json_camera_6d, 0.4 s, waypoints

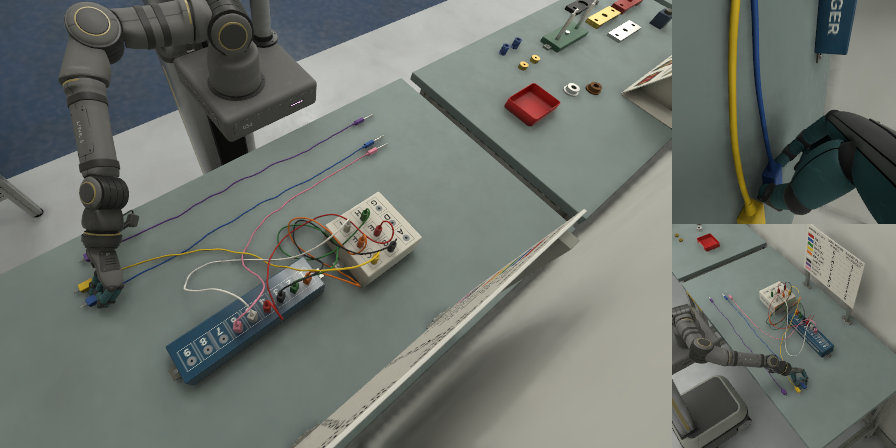R -481 149 709, -62 70 36, 63 71 -32, 11, tips 12 22 105, 13 54 105, 5 37 62. Base. Camera 747, 10 -48 -87
{"arm": {"position": [-0.481, 0.149, 0.709], "rotation": [0.478, -0.027, 0.878, 0.625, 0.712, -0.319], "gripper": 0.011, "thumb": [0.012, 0.022, 0.105], "index": [0.013, 0.054, 0.105], "middle": [0.005, 0.037, 0.062]}, "base": [0.000, 0.000, 0.000]}

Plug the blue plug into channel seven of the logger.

{"arm": {"position": [-0.480, 0.151, 0.711], "rotation": [0.479, -0.030, 0.877, 0.626, 0.712, -0.318], "gripper": 0.000, "thumb": [0.014, 0.032, 0.102], "index": [0.014, 0.047, 0.103], "middle": [0.005, 0.037, 0.061]}, "base": [0.000, 0.000, 0.000]}
